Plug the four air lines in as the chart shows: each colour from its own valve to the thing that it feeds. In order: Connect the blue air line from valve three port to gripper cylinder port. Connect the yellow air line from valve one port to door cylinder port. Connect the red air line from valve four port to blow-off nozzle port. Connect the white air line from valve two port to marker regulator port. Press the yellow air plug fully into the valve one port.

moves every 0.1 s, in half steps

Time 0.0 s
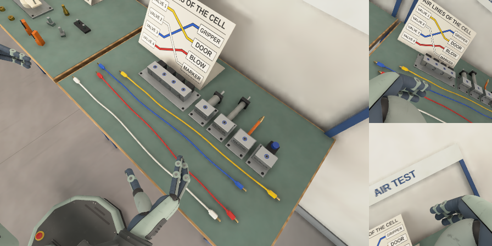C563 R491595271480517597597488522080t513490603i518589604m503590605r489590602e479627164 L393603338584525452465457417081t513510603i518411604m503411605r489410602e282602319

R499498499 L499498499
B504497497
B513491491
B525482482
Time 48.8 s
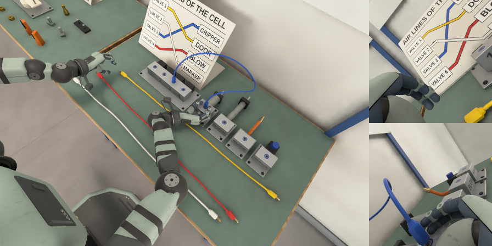C563 R531669353565507576576499435025t513520605i520558605m505559605r492534556e500641268 L431666396538585536454552428030t513482605i520439605m506439605r492466556e333622342

R502490496494500505500
R503484494491498508500
R504480496490498510500
R504480496493498510500
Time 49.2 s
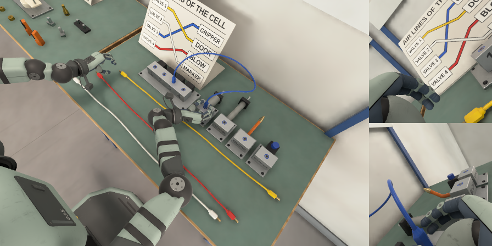C563 R532666353563516576577500436025t513520605i520558605m505559605r492534556e502640266 L432666396538585536454552428030t513482605i520439605m506439605r492466556e333622342

R501486499494498508500
R501492499
R500496497
hold
Rt500504500i500497500m500497500
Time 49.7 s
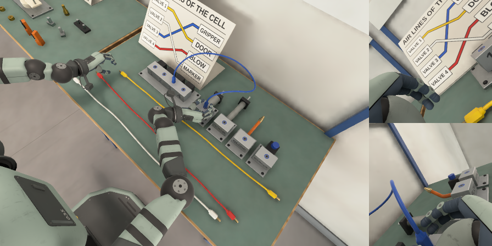C563 R532665353562520576577501437025t513520605i520558605m505558605r492534556e504640265 L431666396538585536454552428030t513482605i520439605m506439605r492466556e333622342

Rt500506500i500495500m500495500
Ri500495500m500495500
Rt500505500i500495500m500495500
Rt500505500i500495500m500495500
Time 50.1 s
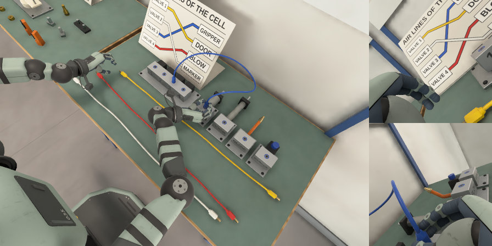C563 R532665353562520576577501437013t513526605i520552605m505552605r492534556e504640265 L431666396538585536454552428030t513482605i520439605m506439605r492466556e333622342

Rt499500500i500495500m500495500
Ri500495500m500500499
Rt500500499i500494500m500501499
Rt500504499i500498499m500498499
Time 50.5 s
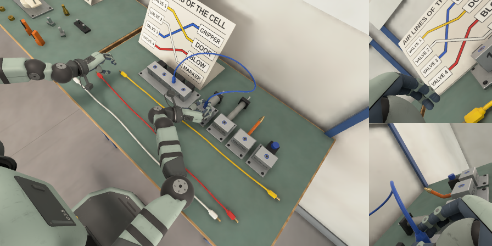C563 R532665353562520576577501437012t513525605i520547606m505552605r492534556e504640265 L432666396538585536454552428030t513482605i520439605m506439605r492466556e333622342

Rt501518494i498493497m500491497r500500499
Rt503531486i497487493m499485493r500500497
Rt505538479i496482491m498482491
R500502497r500500498
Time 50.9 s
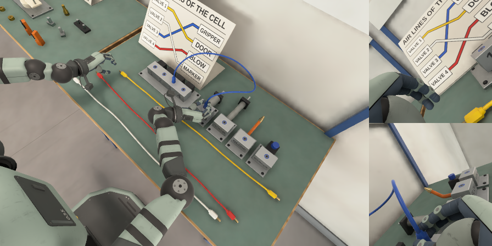C563 R532665353562520576577501437007t513528604i520547605m507550605r492534553e503640265 L431666396538585536454552428030t513482605i520439605m506439605r492466556e333622342

R497506497m498482490r500500498
R496508498t505537479i495482491r500500498
R497512500r500500498
R496516501497500500500
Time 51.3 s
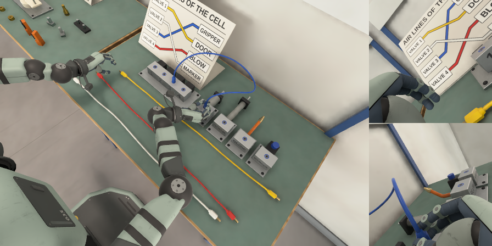C563 R531665353563519576577501436007t513529604i523547605m504550605r492534551e503640266 L431665396538585537454552428030t513482605i520439605m506439605r492466556e333622342

R494514500m500481490r500500498
R493512501
R493512501
R494512503t504537479r500501498
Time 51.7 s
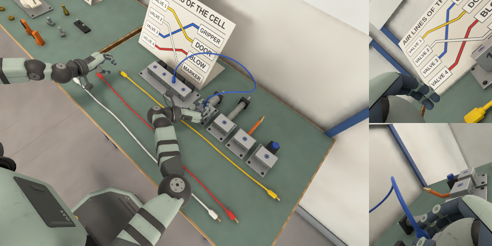C563 R531665353563519575577500436007t514529604i523547605m505550605r492534549e502640266 L432666396538585536454552428030t513482605i520439605m506439605r492466556e334622342

R497510506
hold
hold
R496514501m499480489r500501499
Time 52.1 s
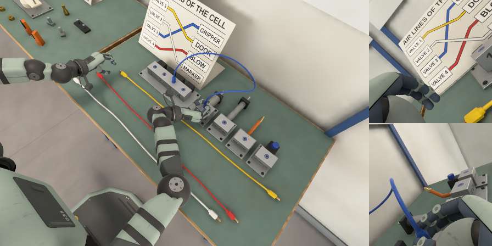C563 R531665353563519575577500436007t514529604i523547605m505551605r492535547e501640267 L431666396538585536454552428030t513482605i520439605m506439605r492466556e334622342

R496516501
R494520503
R494522503
R494524503
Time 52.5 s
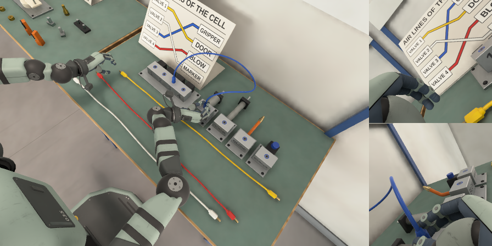C563 R531667353563519575576500436007t514530604i524548605m506552605r492536546e501641267 L431665396538585537454552428030t513482605i520439605m506439605r492466556e334622342

R494522503
R494522503
R494522503
hold
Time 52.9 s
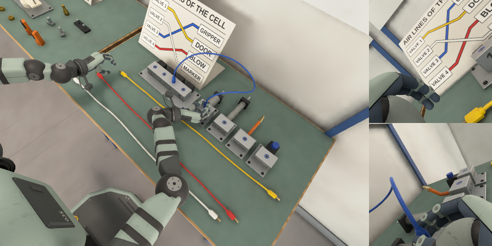C563 R531667353564518575576500435007t516531604i524549606m506552606r492536546e500641267 L431665396539585537454552428030t513482605i520439605m506439605r492466556e334622342

hold
hold
R496512501
R497502500
R500494497
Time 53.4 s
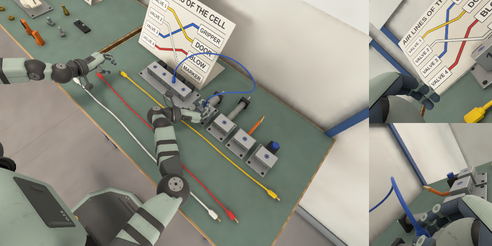C563 R531667353563520575577500436007t515531604i524548606m506552606r492536546e501641267 L432666396538585536454552428030t513482605i520439605m506439605r492466556e334622342

R502488496
hold
hold
R499492496
hold
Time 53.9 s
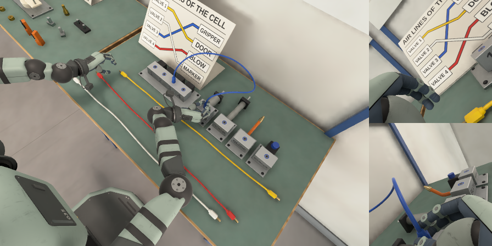C563 R531666353562520576577500436006t513530604i523547605m505552606r492536546e502640266 L432666397538585536454552428030t513482605i520439605m506439605r492466556e333622342

hold
hold
R499492496
R499490496
hold
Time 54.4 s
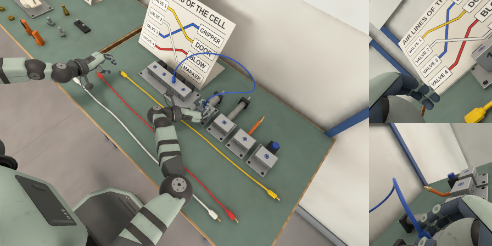C563 R531666353562520575577500436006t511531604i523547605m505552606r492536546e503640266 L432666397538585536454552428030t513482605i520439605m506439605r492466556e333622342

hold
R499494496
R499498496t507535481m499480490r500501500
Rt505526488i494489495m500485493r500500502
Rt502505498i497501499m500498498r500498506
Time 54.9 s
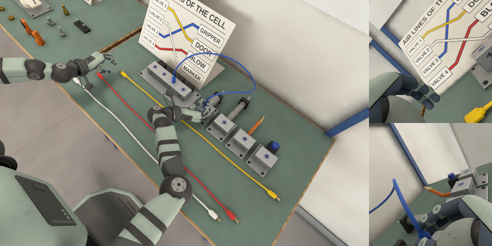C563 R531665353562520576577500436007t511530604i522548605m506552606r492536548e502640266 L431666396538585536454552428030t513482605i520439605m506439605r492466556e333622342

Rt502489500i498512500m500508499r500499506
R499498496t502487501i500513500m500509500r500499505
Rt502486500i499512500m499508500r500499504
Rt500494500i499505500m499503500
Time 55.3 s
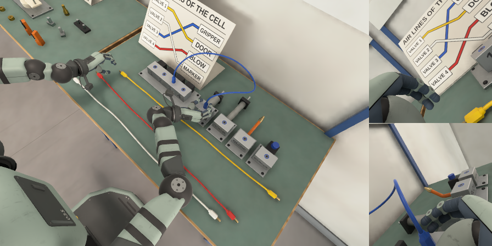C563 R531665353562520576577500436031t513517604i520561605m506561605r492534555e503640266 L431666396538585536454552428030t513482605i520439605m506439605r492466556e333622342

Rt500499500i499501500
Ri500499500
hold
R499496496t500501500
L500498497501500501500
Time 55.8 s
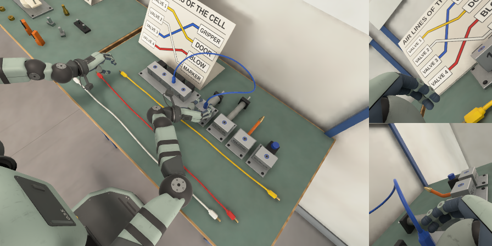C563 R531665353562520576577500436031t513518605i520561605m505561605r492533555e503640266 L431666396538585536454552428030t513482605i520439605m506439605r492466556e333622342

hold
R495498489
R485496478
R478488468497496500500 L499498496
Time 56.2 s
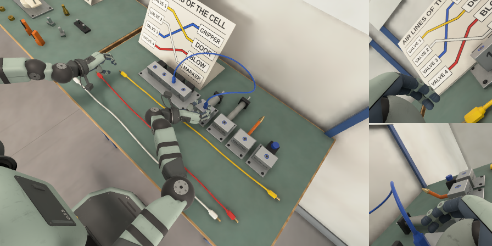C563 R528665351562520576577500437030t513518605i520561605m505561605r492533555e504641264 L432666397538585537453552428030t513482605i520439605m506439605r492466556e334622342

R476478463494490497500
R482468451489482494500
R489460445483474494500e554494438
R497458445480470491500e553490434 L500498497
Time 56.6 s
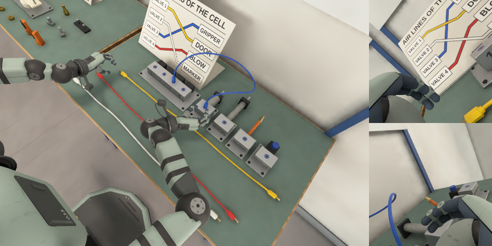C563 R525658341551526582586491450030t513518605i520561605m505561605r492533555e514640254 L431666396538585537453552428030t513482605i520439605m506439605r492466556e333622342

R504458446479468489500
R510460447479470489500
R516464444478472491500
R530474433475476488500
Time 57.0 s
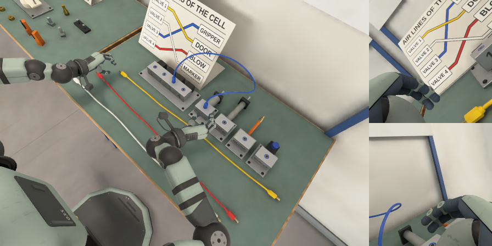C563 R527650329534537586593477473030t513518605i520561605m505561605r492533555e524636237 L431666396538585537453552428030t513482605i520439605m506439605r492466556e333622342

R545482425472480485500
R553486422472484485500
R552488426474484484500 L499500499
R546490432475486485500e509388422 L499500499
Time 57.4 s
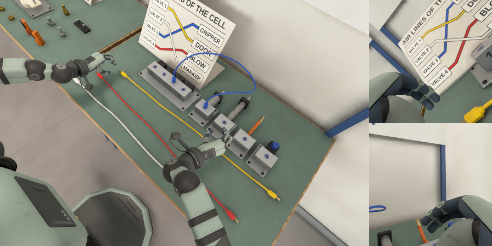C563 R538648313529550582592462491030t513518605i520561605m505561605r492533555e531624217 L431666396538585537453552428030t513482605i520439605m506439605r492466556e333622342

R543490438478490488500e497398424
R541494442479490489500e488426420
R549494435478490488500e483452412
R556492422472488485500 L500498497
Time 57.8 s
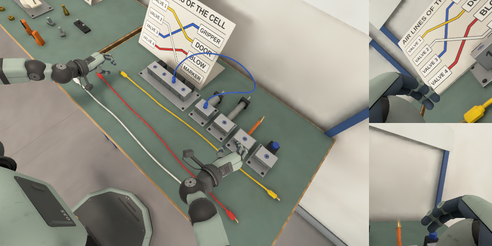C563 R547647300528561574588453505030t513518605i520561605m505561605r492533555e529607199 L431666396538585537453552428030t513482605i520439605m506439605r492466556e333622342

R559496417469484482500
R560506418469482482500
R567520423469484482500
R571534430469484482500
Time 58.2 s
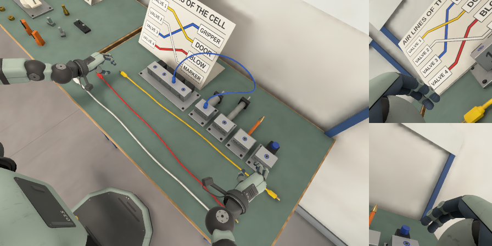C563 R561650283528572563580446527030t513518605i520561605m505561605r492533555e522612177 L431666396538585537453552428030t513482605i520439605m506439605r492466556e333622342

R573542434469484482500
R571546433469484482500
R571546433471484481500 L499500499
R571544433471484481500
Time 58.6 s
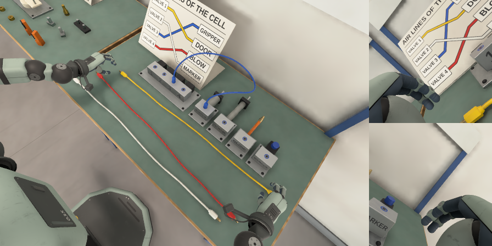C563 R578660268532581550567443548030t513518605i520561605m505561605r492533555e518619169 L431666396538585537453552428030t513482605i520439605m506439605r492466556e333622342

R561538442474488484500
R547530456479490489500 L497500500
R526518472487494493500 L497500500
R509506489
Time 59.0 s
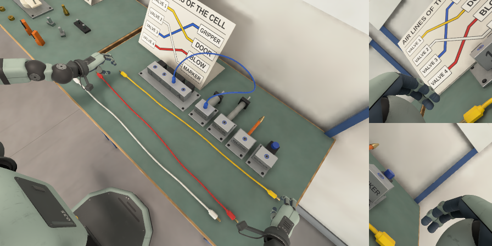C563 R587666260536584541559446559030t513518605i520561605m505561605r492533555e517620168 L431666396538585537453552428030t513482605i520439605m506439605r492466556e333622342

hold
hold
hold
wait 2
R496500501 L497500500
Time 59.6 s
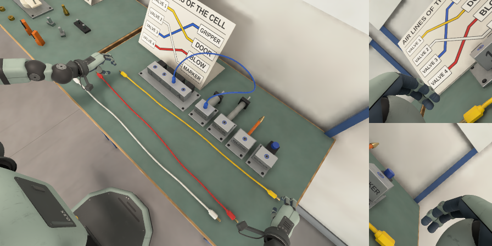C563 R587666260536584541559446559030t513518605i520561605m505561605r492533555e517620168 L431666396538585537453552428030t513482605i520439605m506439605r492466556e333622342

R497502503
hold
hold
hold
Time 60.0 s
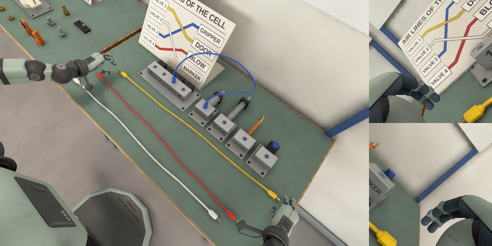C563 R586667261536584541560446559030t513518605i520561605m505561605r492533555e518620169 L431666396538585537453552428030t513482605i520439605m506439605r492466556e333622342

R498502504493500504500 L504502502497502506500
R503506511486498508500 L510506505494502514500
R507510519478498512500 L518510510488502522500
R509514521471498516500 L522514512482504528500
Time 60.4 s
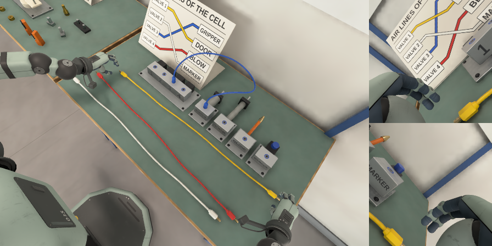C563 R587669263529591531562458566030t513518605i520561605m505561605r492533555e521616173 L434669398528591530447541426030t513482605i520439605m506439605r492466556e338620345

R511514523470498518500 L524514511481504529500e564486539
R509514524470498518500 L522514512482504531500e571484535
R509514524470498518500 L522516512482504531500
R509514524468500516500e520468591 L524512511482502531500
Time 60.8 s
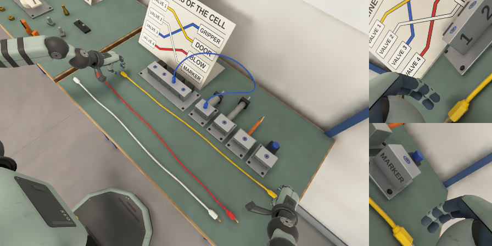C563 R590673268516598509565482574030t513518605i520561605m505561605r492533555e526605190 L439673400507598516438517424030t513482605i520439605m506439605r492466556e352616353

R508516523468500516500 L522516509484502529500
R505518520474498516500 L520518509485504525500
R504522513484498509500 L511524503491502517500
R500528503493500504500 L503526500496500507500
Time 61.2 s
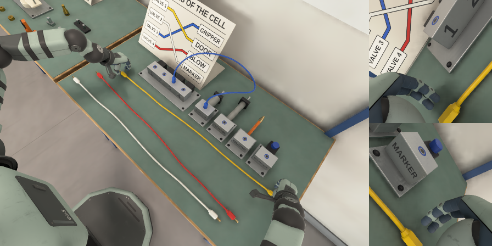C563 R591678271507600493565501576030t513518605i520561605m505561605r492533555e528602206 L442678402492599507435500424030t513482605i520439605m506439605r492466556e367613356

R497524497 L499524499
R497516497 L497518497
R499508499 L499510499
hold
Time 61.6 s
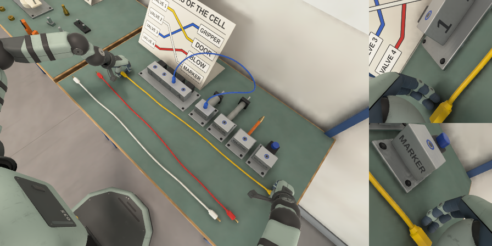C563 R591681271507600493565501576030t513518605i520561605m505561605r492533555e529604207 L442681402492599507435500424030t513482605i520440605m506439605r492466556e368615357

hold
hold
R497502500 Li500499500
R497504500
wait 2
Rt500503500i500497500m500497500 Lt499496500i500503500m500503500
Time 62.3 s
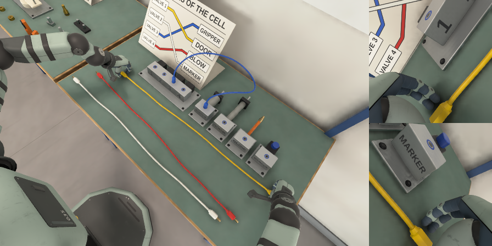C563 R591682271507600493565500576030t513518605i520560605m505561605r492533555e529604208 L442681402492599507435500424030t513482605i520440605m506439605r492466556e368615357

Rt500505500i500496500m500495500 Lt499494500i500504500m500505500
Ri500496500 Lt500494500i500504500m500505500
Rt500504500i500495500m500495500 Lt500495500i500505500m500505500
Rt500504500i500495500m500495500 Lt500495500i500505500m500505500
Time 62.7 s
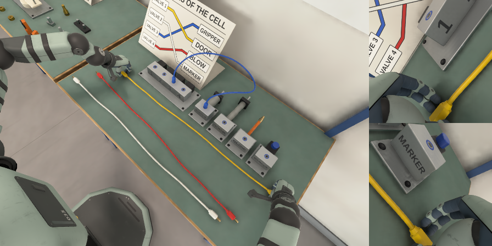C563 R591682272507600493565500576022t513523605i520558605m505556605r492533555e529604208 L442681402492599507435500424020t513476605i520441606m506445605r492466556e368615357

Rt500504500i500494500m500495500 Lt500495500i500506500m500505500
Rt500504500i500494500m500495500 Lt500499500i500507500m500501500
Rt499500500i500493499m501500500 Li500508499
Rt500499500i500492499m500501500 Li500509499
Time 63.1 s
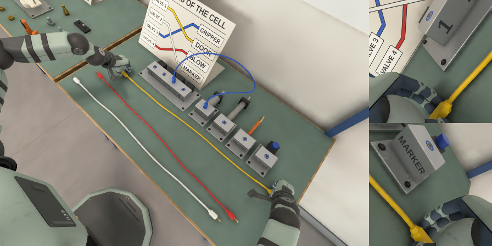C563 R591682272507600494565500576016t513525605i520554606m505552606r492533555e529604208 L442680402493599507435500424016t513475605i521446606m506446606r492466556e368615357

Ri500493499 Li499508499
Rt500502499i500498499m500499499 Lt500494498i499503499m500502499
Rt500508498i499497499m500497499r500500499 Lt501489497i499504498m499504498r500500498
Rt501512497i499496498m500495498r500500497 Lt501488497i499505498m499505499
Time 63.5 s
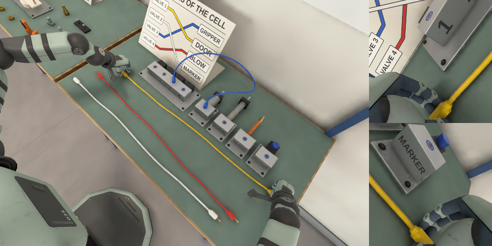C563 R591682272507600494565500576014t513525604i520552606m506552605r492533555e529604208 L442680402493599507435500424013t512473605i520448606m506447605r492466555e368615357

Rt501510498 Li499507498m500505499r500500497
Ri499494498r500500497 Lt501491497i499507498
Rt501508498 Lm500505498r500500498
Rr500500498 Lr500500498
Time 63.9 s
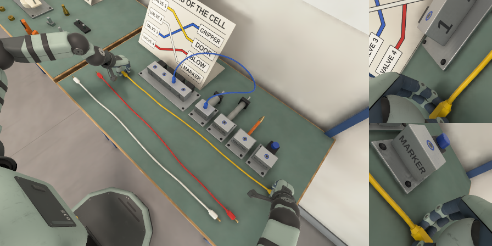C563 R591682272507600493565500576013t513526604i520552605m506552605r492533552e529604208 L442680402492599507435500424013t512473604i521448606m506447606r492466552e368615357

Rr500500498
Lr500500498
Rt501513496i498492498m499493498r500501498 Lt502485495i498509497m499507497r500500498
Rt502520493i498489497m499490496 Lt503479492i497512495m499510495
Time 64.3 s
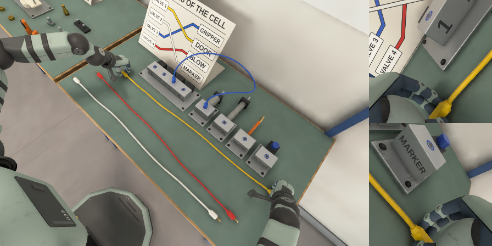C563 R591682272507600493565500576012t513527604i520551605m505552605r492534549e529604208 L442681402492599507435500424012t512473604i520448606m505448605r492466549e368615357

R497496497t502520492i498489496 L496496496t503478492i497513496r500499498
R494484500t502521492i498488496m500490496r500501499 L500484494i498512496m500509496
R491468503 L504468493t502479492
R490452507r500501499 L507452490r500499499
